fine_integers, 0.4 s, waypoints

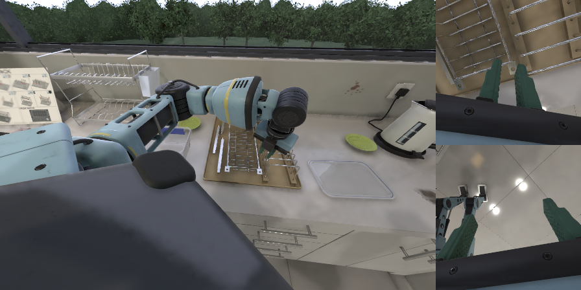R 354 -382 1107, 0 0 -100, 20 -98 0, 90. L 516 219 981, 17 18 -97, 19 -97 -15, 20. Base. Head 49 43. Camera 154 62 1349, 48 55 -68, 75 -66 0
35375,-38151,110743,-31221,-3192,34,8950,51554,21870,98057,-29486,-2627,-2789,1969,0,0,0,8513,7515

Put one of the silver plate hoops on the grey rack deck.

35365,-38145,110737,-31219,-3194,33,8950,51305,18622,98013,-28327,3758,-2899,1969,0,1,0,8508,7515
